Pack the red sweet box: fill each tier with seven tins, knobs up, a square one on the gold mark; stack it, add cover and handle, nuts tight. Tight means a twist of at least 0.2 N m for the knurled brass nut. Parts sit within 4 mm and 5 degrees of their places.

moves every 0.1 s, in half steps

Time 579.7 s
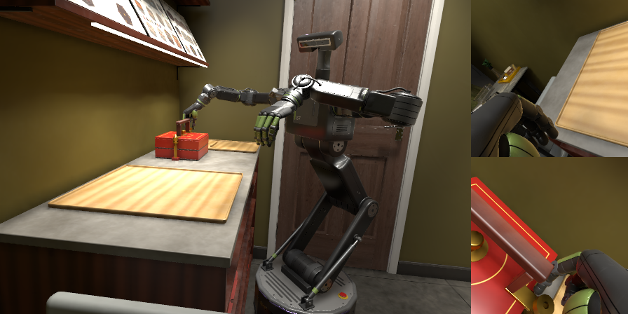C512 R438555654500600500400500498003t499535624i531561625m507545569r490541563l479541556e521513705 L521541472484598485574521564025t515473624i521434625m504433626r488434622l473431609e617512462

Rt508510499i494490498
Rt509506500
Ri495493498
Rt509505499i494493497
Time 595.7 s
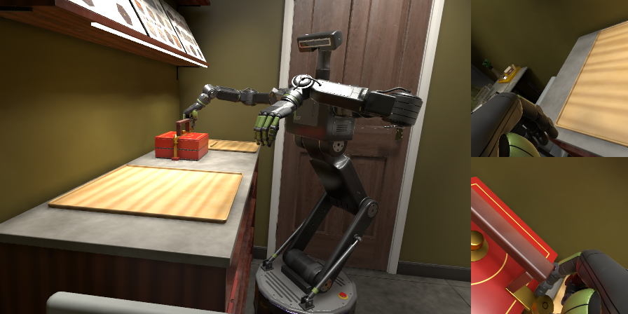C512 R438555654500600500400500498003t503535624i527560625m507545569r490541563l479541556e521513705 L521541472484598485574521564025t515473624i521434625m504433626r488434622l473431609e617512462

Rt511505498i493494497
Rt512506498i493494497
Rt512507497i493493497
Rt512509497i494492497
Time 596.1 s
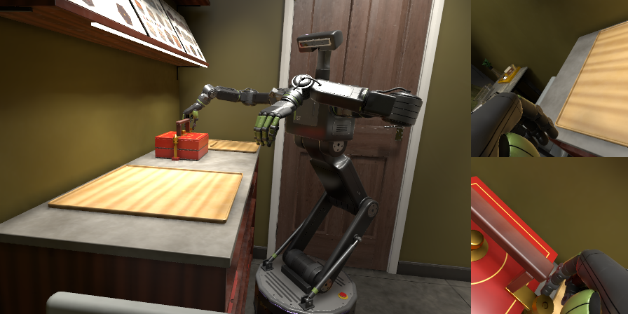C512 R438555654500600500400500498010t510530624i519565625m507545569r490541563l479541556e521513705 L521541472484598485574521564025t515473624i521434625m504433626r488434622l473431609e617512462

Rt510510497i496491498
Rt505500500i497500500
Rt503498500i499503500
Rt502496500i499504500
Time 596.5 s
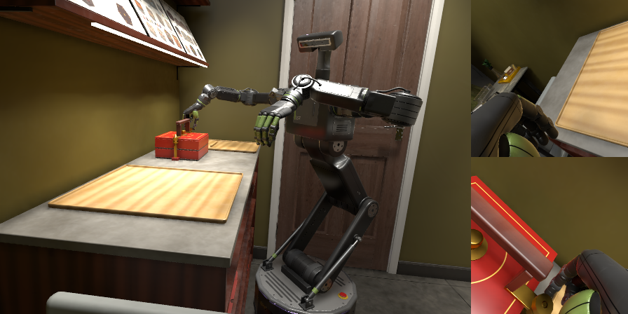C512 R438555654500600500400500498013t515528624i515567625m507545569r490541563l479541556e521513705 L521541472484598485574522564025t515473624i521434625m504433626r488434622l473431609e617512462

Rt499497500i501503500
Rt492499500i508501500
Rt486504500i514497500
Rt484507500i515493500
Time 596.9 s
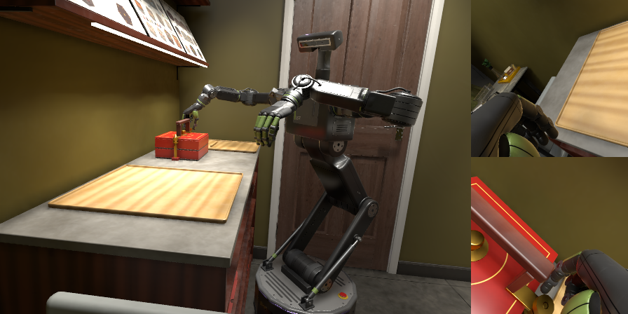C512 R438555654500600500400500498014t505527625i525568626m507545569r490541563l479541556e521513705 L521541472484598485574521564025t515473624i521434625m504433626r488434622l473431609e617512462

Rt490509500i509492500
Rt499509499i501491499
Rt506511499i495490498
Rt509510498i494490497
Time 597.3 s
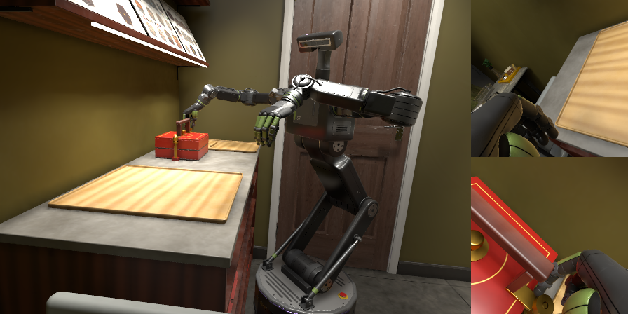C512 R438555654500600500400500498001t500536624i530560625m507545569r490541563l479541556e521513705 L521541472484598485574521564025t515473624i521434625m504433626r488434622l473431609e617512462

Rt509505500i495493498
Ri495493498
Rt510504499i494493497
Rt510505498i493493497
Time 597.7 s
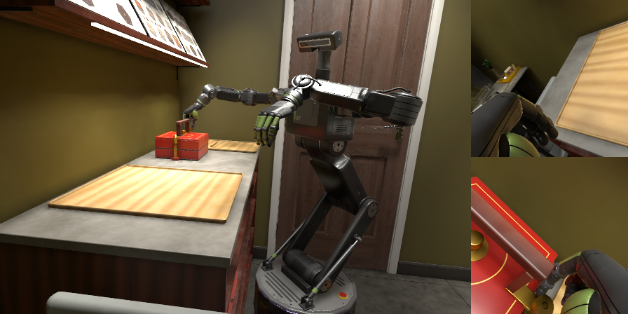C512 R438555654500600500400500498005t504534625i526562626m507545569r490541563l479541556e521513705 L521541472484598485574521564025t515473624i521434625m504433626r488434622l473431609e617512462

Rt511506498i493493497
Rt511507498i493493497
Rt510508497i494492497
Rt509509497
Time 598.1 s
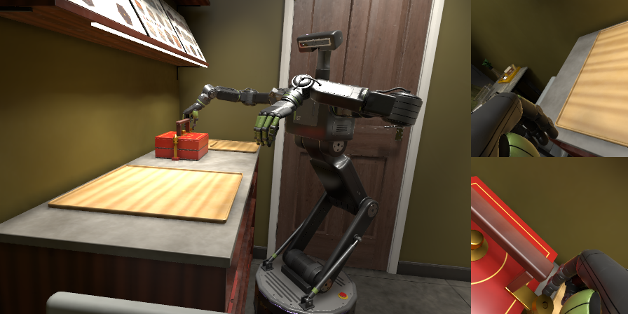C512 R438555654500600500400500498010t512530624i517565626m507545569r490541563l479541556e521513705 L521541472484598485574521564025t515473624i521434625m504433626r488434622l473431609e617512462

Rt507510497i498490497
Rt503498500i498502500
Rt502495500i499505500
Rt500495500
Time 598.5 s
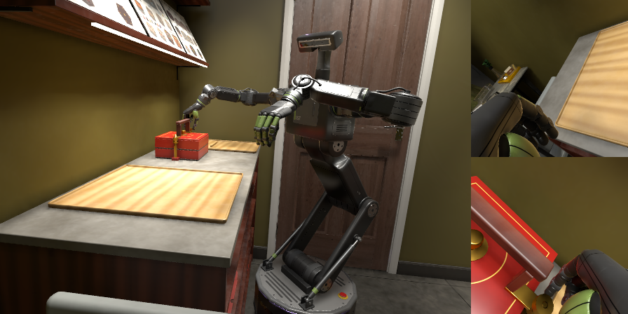C512 R438555654500600500400500498013t516528624i515567625m507545569r490541563l479541556e521513705 L521541472484598485574522564025t515473624i521434625m504433626r488434622l473431609e617512462

Rt495498500i505502500
R502498500t487502500i511498500
Rt484507500i515494500
Rt488509500i512492500
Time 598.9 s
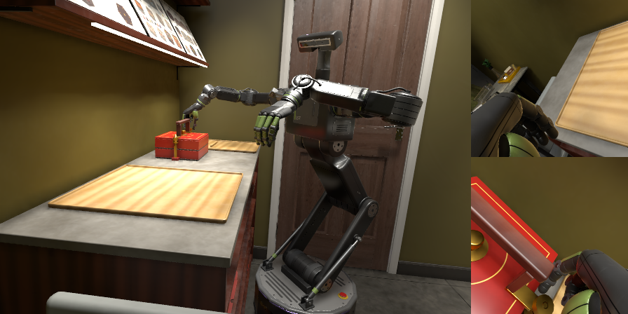C512 R438555654500600500400500498011t502529625i528566626m507545569r490541563l479541556e521513705 L521541472484598485574521564025t515473624i521434625m504433626r488434622l473431609e617512462

Rt496509499i505492499
Rt504510499i497491498
Rt508510499i494490498
Rt508505500
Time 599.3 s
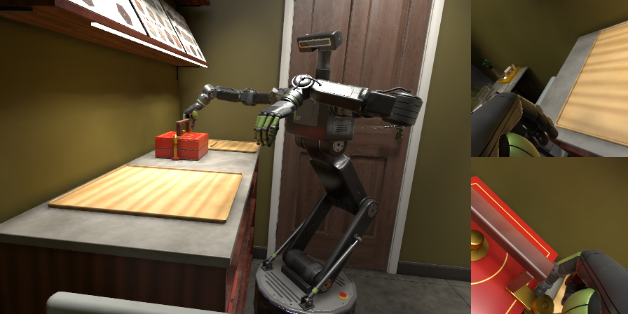C512 R438555654500600500400500498000t501537624i529559625m507545569r490541563l479541556e521513705 L521541472484598485574521564025t515473624i521434625m504433626r488434622l473431609e617512462

Rt508505500i495494498
Rt509504499i495494497
Rt510504499i494495497
Rt511505498i494494497
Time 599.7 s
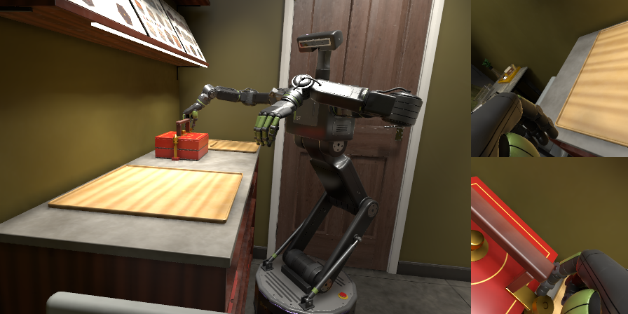C512 R438555654500600500400500498004t504534624i526561625m507545569r490541563l479541556e521513705 L521541472484598485574521564025t515473624i521434625m504433626r488434622l473431609e617512462

Rt511506498i493494498
Rt511507497i493493497
Rt511509497i494492497
hold
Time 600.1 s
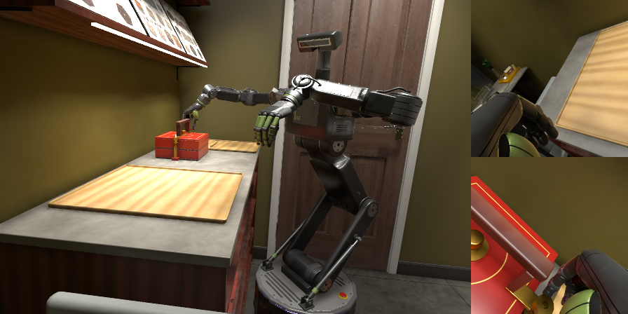C512 R438555654500600500400500498010t513529624i516565625m507545569r490541563l479541556e521513705 L521541472484598485574521564025t515473624i521434625m504433626r488434622l473431609e617512462

Rt505500500i498501500
Rt503497499i499504500
Rt501496500i499505500
Rt497497500i503503500
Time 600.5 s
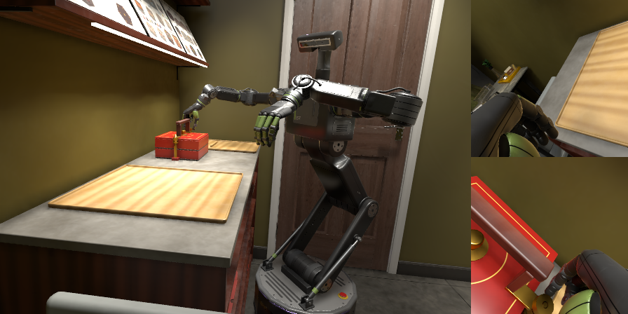C512 R438555654500600500400500498015t516526624i515569625m507545569r490541563l479541556e521513705 L521541472484598485574521564025t515473624i521434625m504433626r488434622l473431609e617512462

Rt490500500i509500500
Rt484504500i514495500
Rt485508500i514493500
Rt492509500i508492500
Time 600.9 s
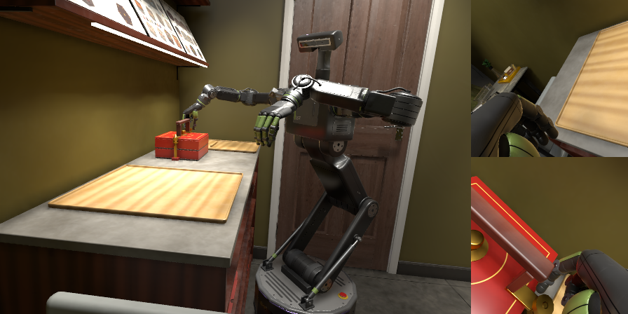C512 R438555654500600500400500498009t499530625i530564625m507545569r490541563l479541556e521513705 L521541472484598485574521564025t515473624i521434625m504433626r488434622l473431609e617512462

Rt501510500i500491499
Rt507511499i494490498
Rt508509499i493490498
Rt509505499i495493498
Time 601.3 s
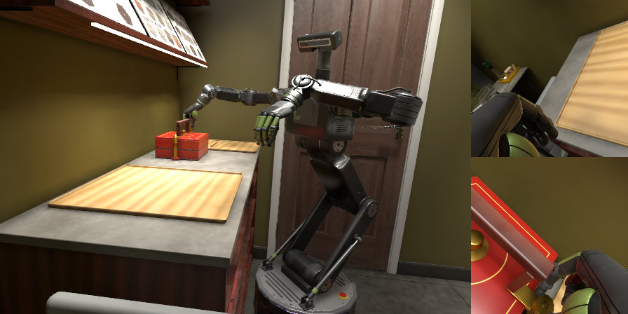C512 R438555654500600500400500498001t501536624i528560626m507545569r490541563l479541556e521513705 L521541472484598485574521564025t515473624i521434625m504433626r488434622l473431609e617512462

Ri495494497
Rt510505499i495494497
Rt511505498i494494497
Rt512506498i494494497
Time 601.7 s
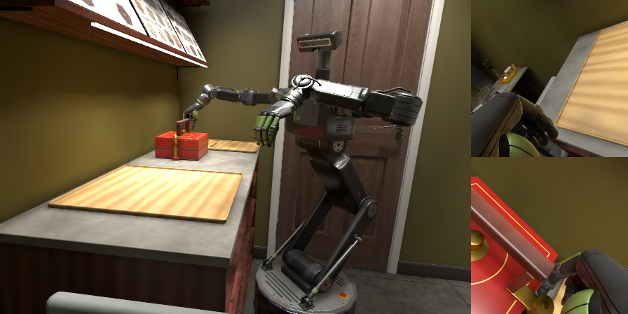C512 R438555654500600500400500498006t505532624i524563626m507545569r490541563l479541556e521513705 L521541472484598485574521564025t515473624i521434625m504433626r488434622l473431609e617512462

Rt512507497i493493497
Rt512509497i494492497
Ri495491497
hold
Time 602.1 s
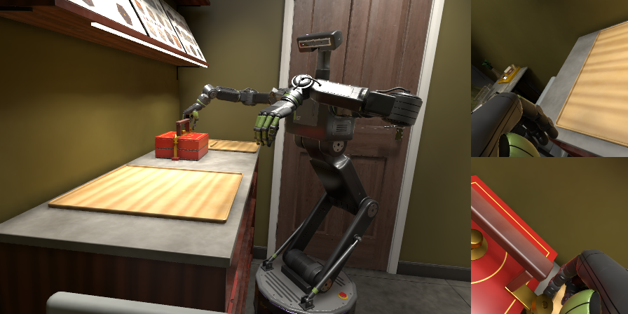C512 R438555654500600500400500498010t514529624i515565625m507545569r490541563l479541556e522513705 L520541473484598485574522564025t515473624i521434625m504433626r488434622l473431609e617512462

Rt503498500i498502500
Rt502496500i499505500
Rt500496500i500505500
Rt494498500i506502500
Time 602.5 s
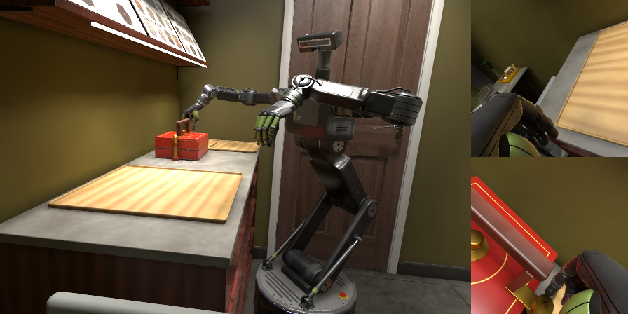C512 R438555654500600500400500498016t515526624i515569625m507545569r490541563l479541556e521513705 L521541472484598485574522564025t515473624i521434625m504433626r488434622l473431609e617512462

R502498500t487503500i513497500
Rt484507500i515493500
Rt489509500i511492500
Rt497509499i503492499
